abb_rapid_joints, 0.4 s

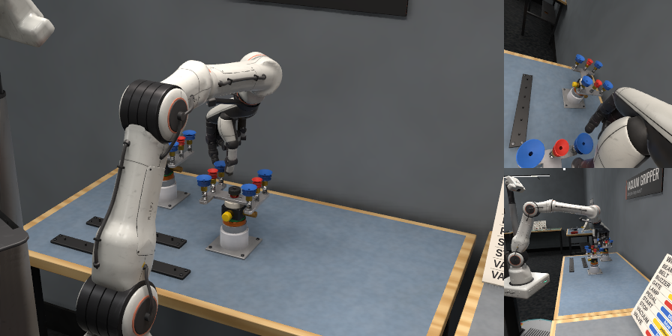R joints -22 17 84 12 76 -87, 565 335 201, -5 -3 -100, 21 98 -3, 31, tips 21 30 177, 22 103 178, 9 62 105, -14 57 94, -30 56 85. Torso joints 405. Camera -455 -955 917, 60 69 -41, 76 -65 1
MoveAbsJ [-21.9,16.6,84.0,12.3,75.5,-87.4], vmax, fine, tool0;
g_MoveTo 31.1;
Set_thumb [21.2,30.1,176.6];
Set_index [21.8,103.3,178.2];
Set_middle [9.1,61.7,104.9];
Set_ring [-14.3,57.2,93.8];
Set_little [-29.9,55.5,84.6];
Set_torso [405.0];

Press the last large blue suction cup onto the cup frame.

MoveAbsJ [-21.8,16.0,79.5,9.2,81.1,-86.4], vmax, fine, tool0;
g_MoveTo 33.7;
Set_thumb [21.2,27.1,176.6];
Set_index [20.8,105.3,178.2];
Set_middle [9.0,62.2,104.6];
Set_ring [-14.3,57.2,93.2];
Set_little [-29.9,55.5,83.9];
